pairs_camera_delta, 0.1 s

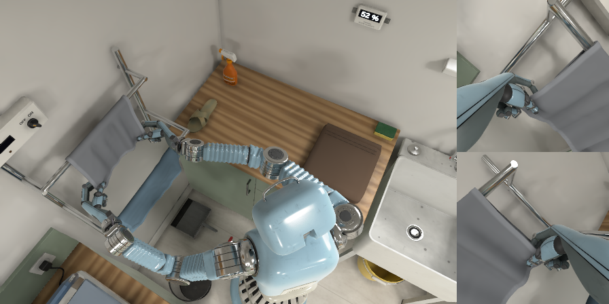R -345 -64 1245, -92 39 1, -31 -75 58, 0, tips 16 78 127, 26 91 128, 9 92 128, -9 62 68, -20 61 59. L -461 117 1152, 23 -78 58, 96 10 -25, 0, tips 16 -81 125, 28 -90 127, 6 -93 128, -9 -63 67, -21 -61 59. Camera 2327, -4 -47 -88

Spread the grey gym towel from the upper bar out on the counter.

R: position x=+20 y=+6 z=-13 rotation rx=+0.0 ry=+0.0 rz=+0.1 thumb thumb_x=+2 thumb_y=+24 thumb_z=-11 index index_x=-5 index_y=-14 index_z=-6 middle middle_x=-4 middle_y=-14 middle_z=-6 ring ring_x=+0 ring_y=+0 ring_z=-3 little little_x=+1 little_y=+0 little_z=-3 | L: position x=+19 y=+8 z=-12 thumb thumb_x=+3 thumb_y=-22 thumb_z=-10 index index_x=-6 index_y=+12 index_z=-5 middle middle_x=-1 middle_y=+15 middle_z=-7 ring ring_x=+0 ring_y=+0 ring_z=-3 little little_x=+1 little_y=+0 little_z=-3
